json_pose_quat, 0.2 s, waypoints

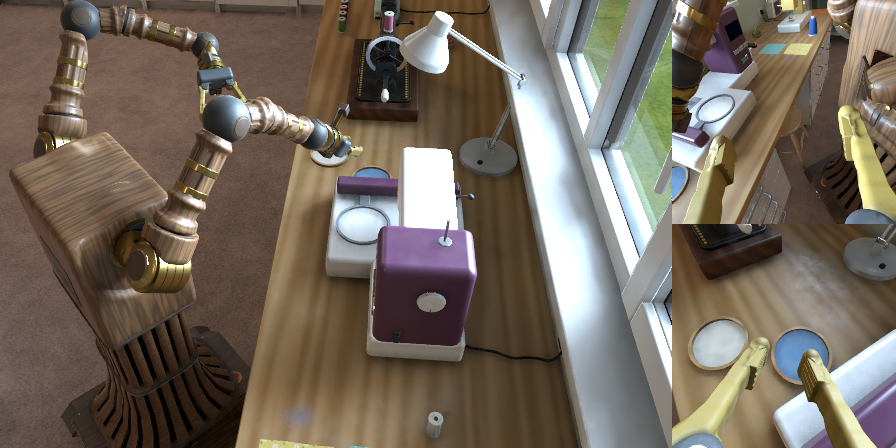R 662 -115 930, 74 18 -65, 6 -98 -20, 31. L 405 70 1058, -32 -86 -39, -95 31 8, 100. Camera -212 -1086 1954, 45 54 -71, 76 -65 0
{"right": {"position": [0.662, -0.115, 0.930], "rotation": [0.102, -0.908, 0.012, -0.406], "gripper": 0.031}, "left": {"position": [0.405, 0.070, 1.058], "rotation": [0.466, 0.509, -0.661, 0.295], "gripper": 0.100}}

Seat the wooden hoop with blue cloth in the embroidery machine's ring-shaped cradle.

{"right": {"position": [0.693, -0.098, 0.901], "rotation": [0.019, -0.916, 0.042, -0.399], "gripper": 0.029}, "left": {"position": [0.406, 0.069, 1.058]}}
